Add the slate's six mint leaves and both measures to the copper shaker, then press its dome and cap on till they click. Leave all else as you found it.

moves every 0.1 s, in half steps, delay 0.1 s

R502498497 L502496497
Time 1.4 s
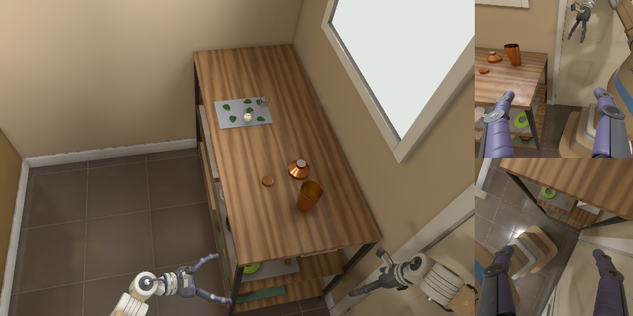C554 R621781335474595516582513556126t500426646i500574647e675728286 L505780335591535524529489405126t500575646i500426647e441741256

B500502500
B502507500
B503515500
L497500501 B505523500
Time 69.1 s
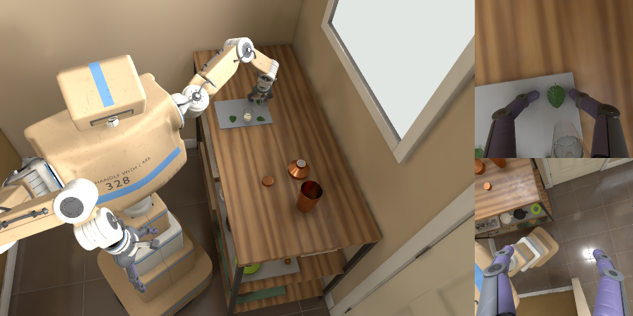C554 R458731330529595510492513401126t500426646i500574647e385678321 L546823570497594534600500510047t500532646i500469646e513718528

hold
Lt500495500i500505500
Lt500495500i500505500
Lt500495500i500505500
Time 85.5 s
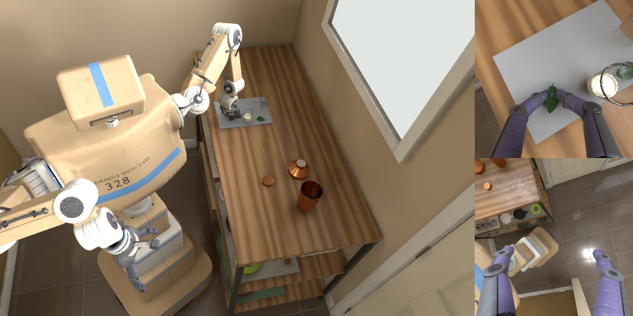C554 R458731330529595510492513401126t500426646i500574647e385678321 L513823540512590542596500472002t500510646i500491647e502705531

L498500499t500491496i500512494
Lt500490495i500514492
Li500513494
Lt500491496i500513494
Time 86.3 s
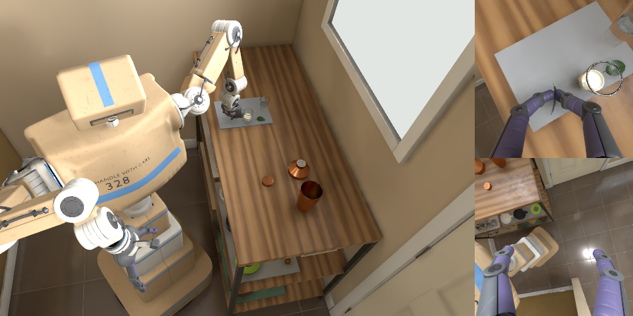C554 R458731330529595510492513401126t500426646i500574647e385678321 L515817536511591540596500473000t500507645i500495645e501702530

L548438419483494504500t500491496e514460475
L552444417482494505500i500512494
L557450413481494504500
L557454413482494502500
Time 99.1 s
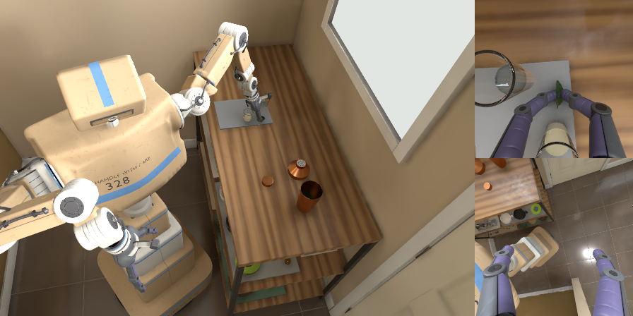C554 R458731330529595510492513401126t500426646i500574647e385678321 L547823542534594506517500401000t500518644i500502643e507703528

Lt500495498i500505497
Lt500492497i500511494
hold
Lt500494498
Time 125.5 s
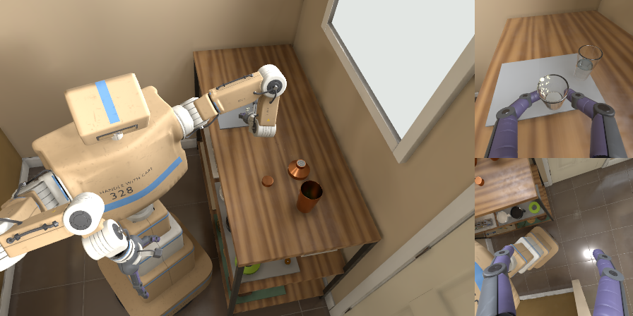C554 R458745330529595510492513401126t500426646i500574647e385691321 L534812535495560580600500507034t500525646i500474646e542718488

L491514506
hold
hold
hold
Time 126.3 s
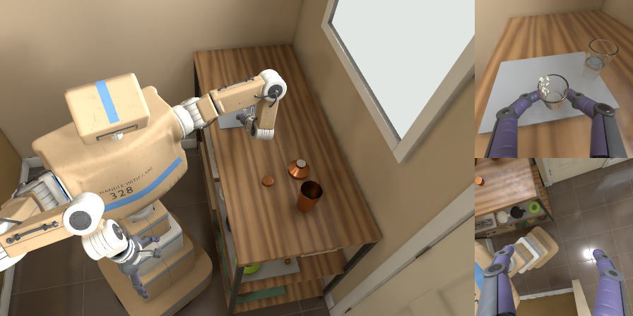C554 R458745330529595510492513401126t500426646i500574647e385691321 L532817538494559581600500507034t500525646i500474646e543724490

Lt500505500i500495500
Lt500514500i500487500
L497496501t500511500i500489500
Li500493500
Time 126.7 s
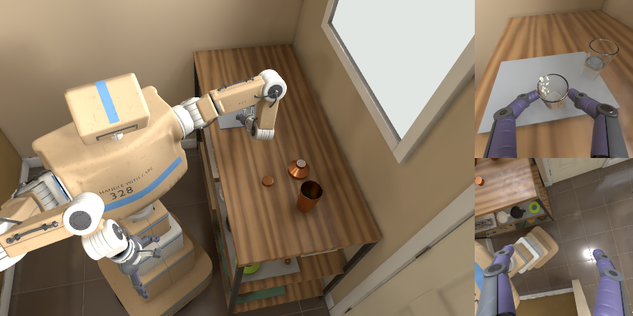C554 R458745330529595510492513401126t500426646i500574647e385691321 L532817538494559581600500508048t500533646i500468647e543724490

hold
hold
hold
hold
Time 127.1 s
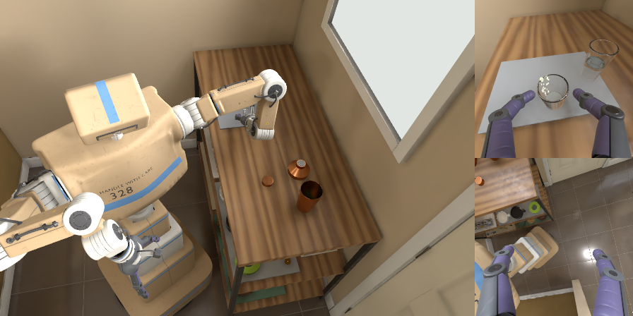C554 R458745330529595510492513401126t500426646i500574647e385691321 L532817538494559581600500508062t500539646i500461647e543724490

L501480479
L506462458e504466457
L516444446e501444436
L529434448e491434444
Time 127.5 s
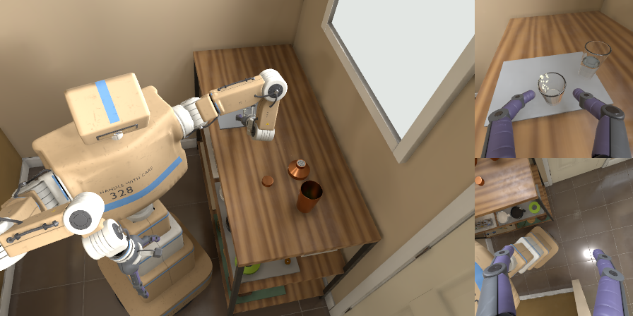C554 R458745331528595510492513401126t500426646i500574647e385691321 L533813533494559581600500508062t500540646i500461647e543720486

L551436476e481438474
L565450514e480456501
L568472549e488480518
L558492569
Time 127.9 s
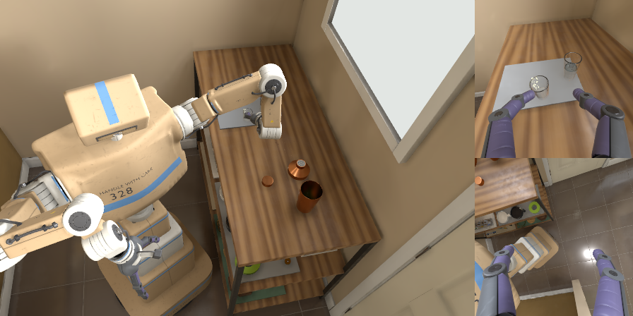C554 R458745330529595510492513401126t500426646i500574647e385691321 L543801528494559580600500508062t500540646i500461647e540708480

L540508571
L520514558e501528534
L506510535
hold
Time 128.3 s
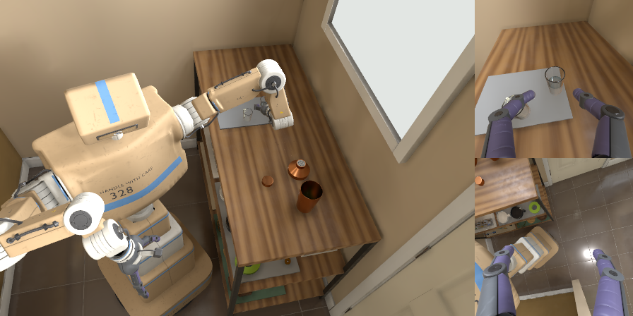C554 R458745331528595510492513401126t500426646i500574647e385691321 L553803542493559580600500508062t500540646i500461647e539710486

hold
hold
hold
hold
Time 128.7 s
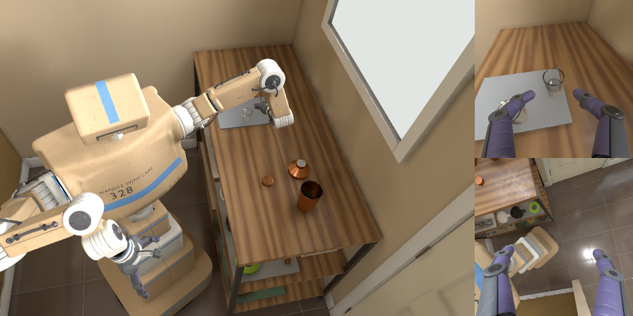C554 R458745330529595510492513401126t500426646i500574647e385691321 L553803543494559581600500508062t500540646i500461647e539711488

L496510514
L493524529
L493534541
L493534543
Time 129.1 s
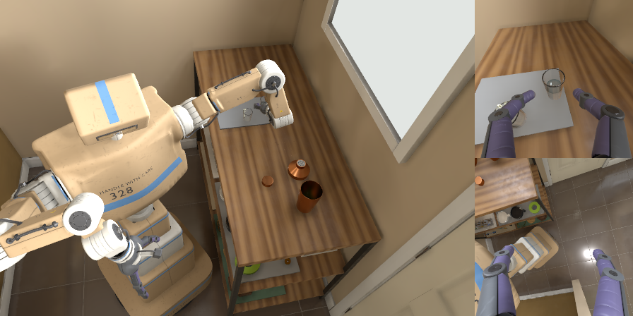C554 R458745330529595510492513401126t500426646i500574647e385691321 L552806546493559581600500508062t500540646i500461647e540714489

L494530539500502500500
L495520530
L495510516
hold
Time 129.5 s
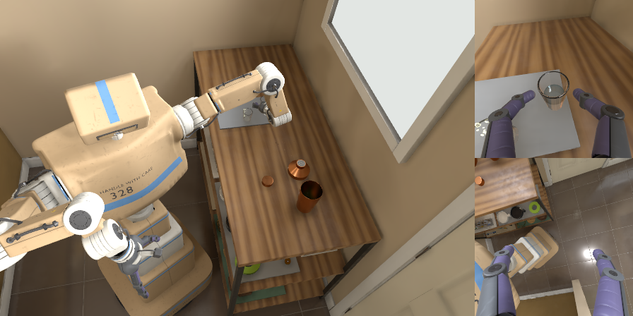C554 R458745331529595510492513401126t500426646i500574647e385691321 L552813554494559581600501508062t500540646i500461647e540720494

hold
L497496501
Lt500495500i500505500
hold
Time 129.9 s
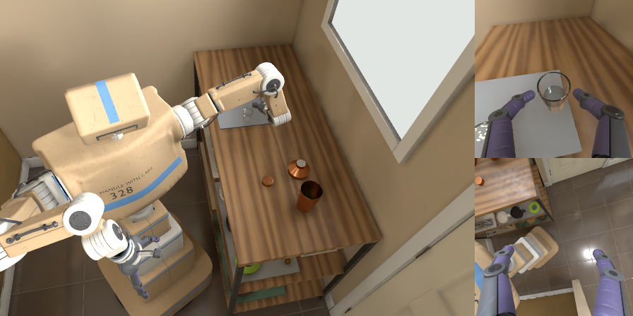C554 R458745330529595510492513401126t500426646i500574647e385691321 L552813554494559581600500507062t500540646i500461647e540720494

Lt500495500i500505500
Lt500495500i500505500
Lt500495500i500505500
Lt500495500i500505500
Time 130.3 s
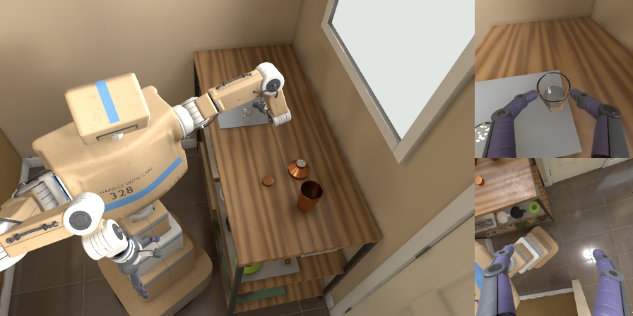C554 R458745330529595510492513401126t500426646i500574647e385691321 L552813555494559581600500507051t500534646i500466647e540720494

Lt500495500i500505500
Lt500495500i500505500
Lt500498500i500506500
Li500501500
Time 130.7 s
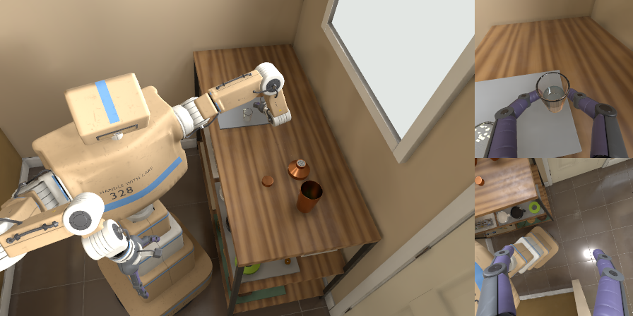C554 R458745330529595510492513401126t500426646i500574647e385691321 L552813555494559581600500507040t500528646i500472647e540720494

Lt500493498i500510497
Lt500486496i500518494
Lt500482494i500524491
hold
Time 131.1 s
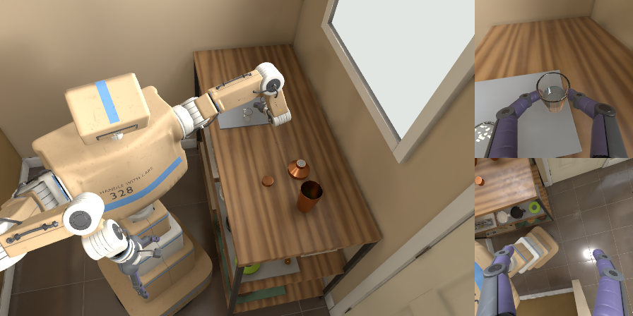C554 R458745330529595510492513401126t500426646i500574647e385691321 L552813555494559581600500507037t500527646i500474647e540720494

Lt500483494i500524491
hold
hold
L498476499
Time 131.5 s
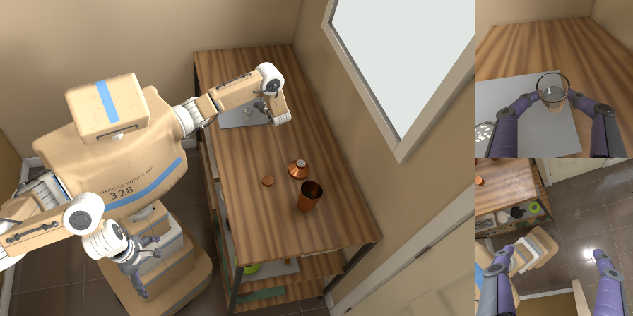C554 R458745330529595510492513401126t500426646i500574647e385691321 L552813555494559581600500507035t500526646i500474646e540720494

L498450499498502499500
L502422494498510499500
L504406491496518499500
L511392483493526500500
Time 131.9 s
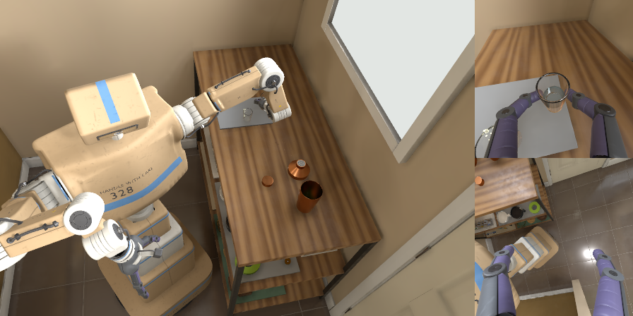C554 R458745330528595510492513401126t500426646i500574647e385691321 L552805554497559580600500504035t500526646i500474646e538712492

L515392477493530500500
L522394466493530500500e420406495
L527398458493532500500e407422523
L531406449493532500500e406444542
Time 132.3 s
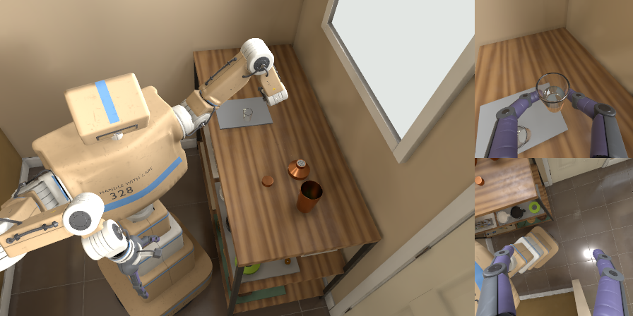C554 R458745330528595510492513401126t500426646i500574647e385691321 L556783549513564576599499483035t500526646i500474646e524689488

L536416440493532500500e417472554
L541422429493532500500e434492557
L541432422493532500500e456502545
L541442415493532500500e478504526
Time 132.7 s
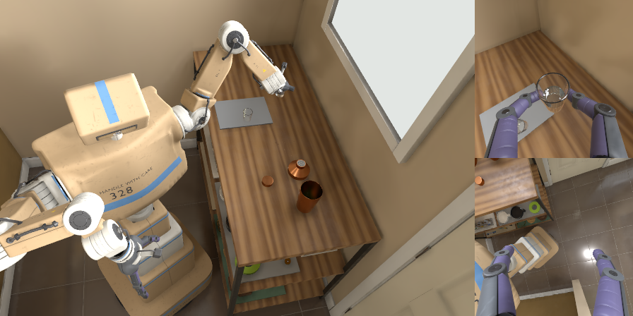C554 R457745331528595510492513401126t500426646i500574647e385691321 L565766536530568567592498460035t500526645i500474646e505681499

L538452408493532500500e492508519
L537462403491532499500e501504506
L535470399491532499500e511506502
L532478396491532499500e520510499
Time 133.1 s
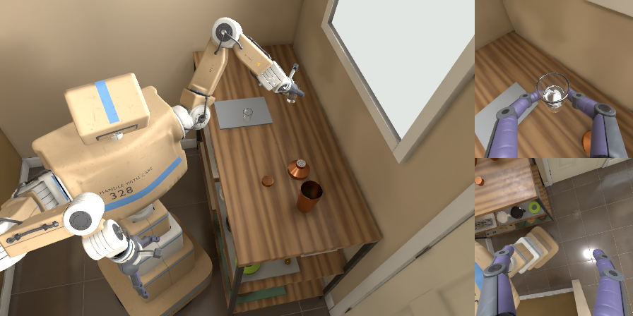C554 R458745330528595510492513401126t500426646i500574647e385691321 L574756517545571554580495440035t500526645i500474646e502682503

L527486396491532499500
L523494391491534499500
L519498391491534499500
L514504390491534499500e531510489
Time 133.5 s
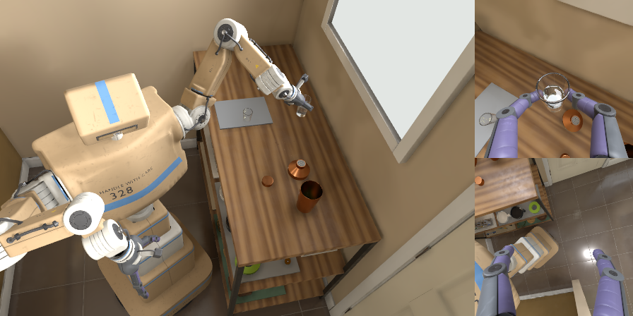C554 R458745330528595510492513401126t500426646i500574647e385691321 L581753494556574538564491424035t500526645i500474646e505683501

L510510389491534499500e540518493
L505514393490532501500e538516489
L502518394490532501500e532510480
L498522394491534499500e538518482
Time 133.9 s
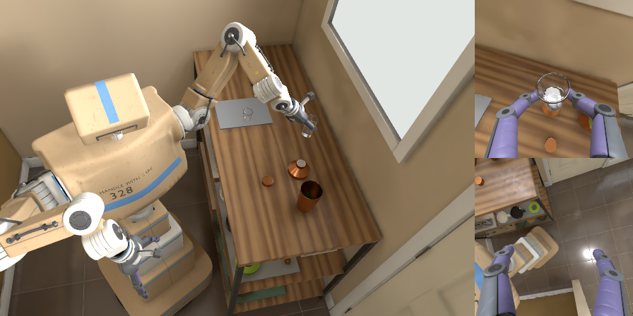C554 R458745330529595510492513401126t500426646i500574647e385691321 L584755473562575522547487413035t500526645i500474646e512685498

L495526394491534499500e546528485
L491532396490534501500
L486538398490534501500
L482540403491532499500
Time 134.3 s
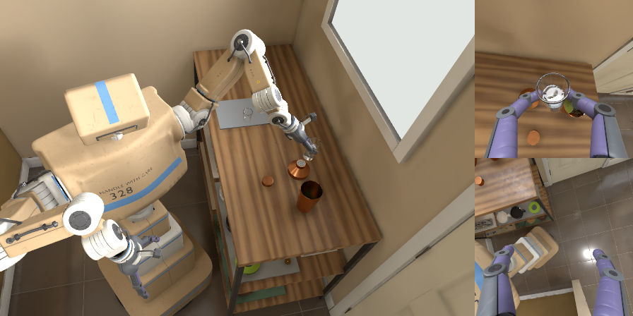C554 R458745330529595510492513401126t500426646i500574647e385691321 L584762448565576500522481404035t500526645i500474646e520689494

L478546405491532499500
L477554411491534499500
L476560423490532501500
L481560445490526501500
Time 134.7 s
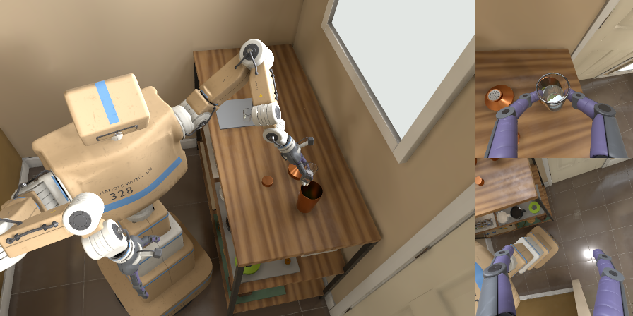C554 R458745330529595510492513401126t500426646i500574647e385691321 L581772427563575481499476403035t500526645i500474646e528693487

L484554466493518500500
L490530486496510499500
hold
hold
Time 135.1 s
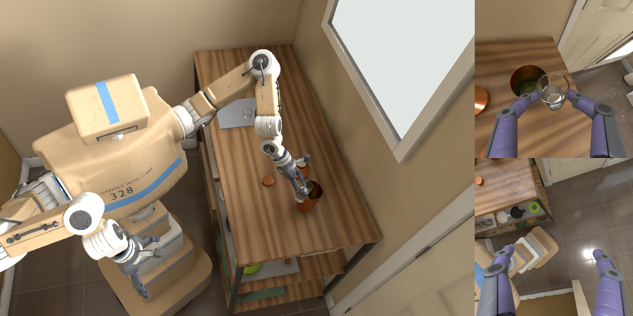C554 R458745330529595510492513401126t500426646i500574647e385691321 L579783418559574470487472405035t500526645i500474646e534700485

hold
L497498501
hold
hold
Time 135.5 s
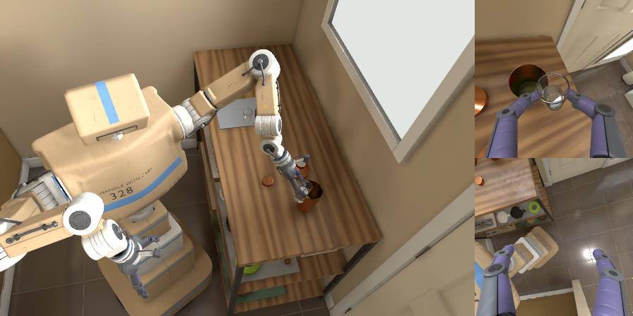C554 R458745330529595510492513401126t500426646i500574647e385691321 L578783418559574468486471405035t500526645i500474646e534700486

hold
L500500500492494509500
L503504499482488520500
L506506499478486524500
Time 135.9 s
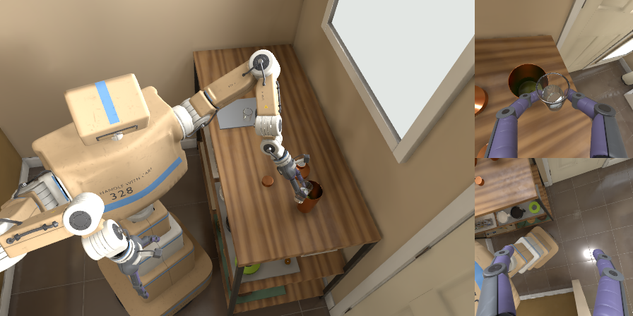C554 R458745330529595510492513401126t500426646i500574647e385691321 L579784418558575468488468406035t500526645i500474646e534701487

L506506499475484527500
L507504500474484526500
L507502500473484523500
L507498500473484523500
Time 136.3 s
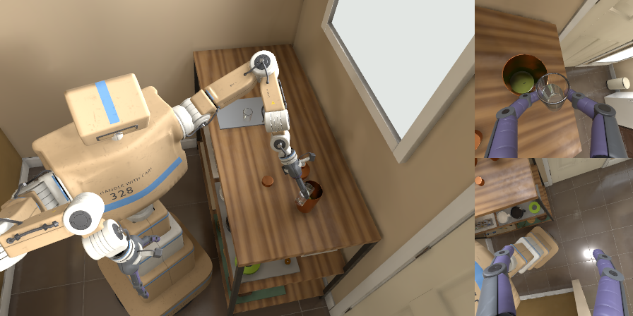C554 R458745330529595510492513401126t500426646i500574647e385691321 L580786417548578460506452413035t500526645i500474646e535709495

L506496502472484525500
L505494503472484520500
L505492503474484519500
L505492503475486517500
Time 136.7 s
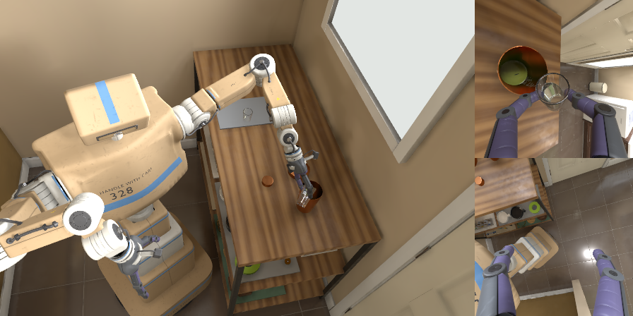C554 R458745330529595510492513401126t500426646i500574647e385691321 L582786417540576449525438426035t500526645i500474646e535719503

L504494501476486515500
L500496500477488514500e492514516
L501496503477488514500
L501496506478488512500
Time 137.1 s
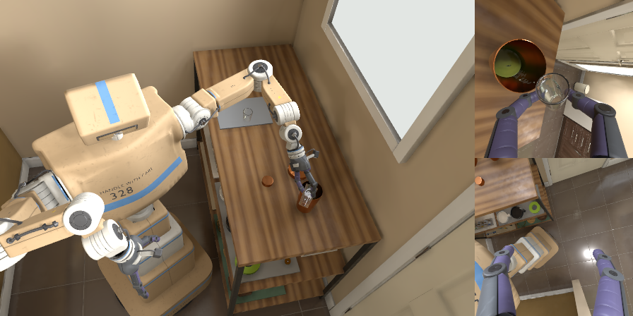C554 R458745330528595510492513401126t500426646i500574647e385691321 L583786416536571440540430441035t500526645i500474646e534728508

L501498506475488512500
L504498505475488512500
L504498505474488511500
L501498506475488510500
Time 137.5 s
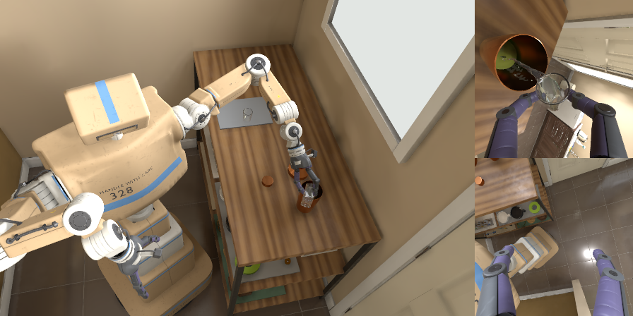C554 R458745330529595510492513401126t500426646i500574647e385691321 L585786417536563431551425458035t500526645i500474646e531725511

L501496506475488510500
L501498506475488510500
L502498504475488510500
L501498506474486507500
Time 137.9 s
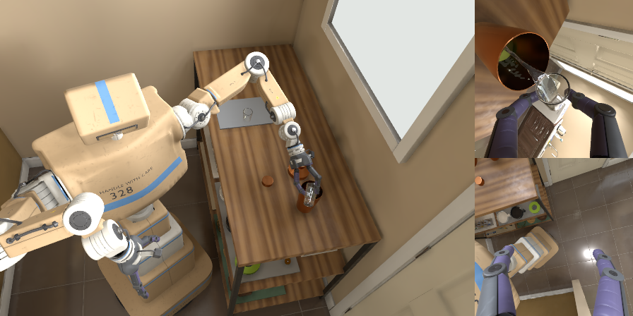C554 R458745330529595510492513401126t500426646i500574647e385691321 L586786418538553424560423477035t500526645i500474646e529724513

L503496507471486508500
L502496508468486508500
L502496508467486507500
L502496508467484507500
